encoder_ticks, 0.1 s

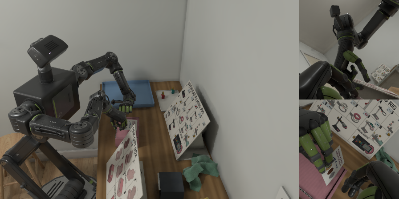R joints 95 6 -93 117 59 -83 87, 348 105 153, -5 -3 -100, 89 46 -6, 11, tips 15 34 124, 24 60 125, 6 60 125, -10 40 66, -22 39 59. L joints 49 83 -89 115 22 53 28, 340 186 143, 35 -81 -47, -2 49 -87, 0, tips 15 -39 123, 24 -51 125, 6 -49 126, -10 -43 56, -22 -42 50. Torso joints 371. Base. Camera 904 -964 1142, -28 78 -56, 94 35 3
3127,2118,991,3382,2725,1105,3037,11,15,34,124,24,60,125,6,60,125,-10,40,66,-22,39,59,2606,2997,1039,3351,2296,2655,2364,0,15,-39,123,24,-51,125,6,-49,126,-10,-43,56,-22,-42,50,371,0,0,2048

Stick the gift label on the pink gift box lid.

3106,2080,966,3319,2687,1145,3011,11,15,33,124,24,60,125,7,61,125,-10,40,66,-21,39,59,2574,2997,1020,3317,2286,2708,2332,0,17,-47,121,22,-47,123,5,-45,123,-10,-43,56,-21,-42,51,371,0,0,2048
